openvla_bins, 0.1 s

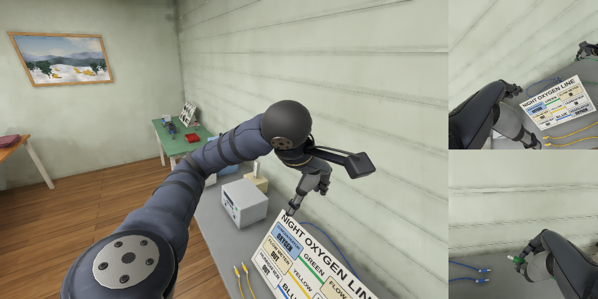R 597 473 478, -2 45 89, 100 -1 3, 0, tips 17 37 124, 16 59 125, 7 45 63, -10 43 56, -22 42 51. L 186 113 406, 0 88 47, -82 27 -51, 96, tips 15 12 123, 21 -106 124, 4 -106 125, -13 -107 122, -28 -104 102. Base. Head 55 28. Camera 879, 0 -88 -47

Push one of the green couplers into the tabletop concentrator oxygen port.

128 128 128 128 128 128 0 128 128 128 128 128 128 128 128 128 128 128 128 128 128 128 128 128 128 128 128 128 255 128 128 128 128 128 128 128 128 128 128 128 128 128 128 128 128 128 128 128 128
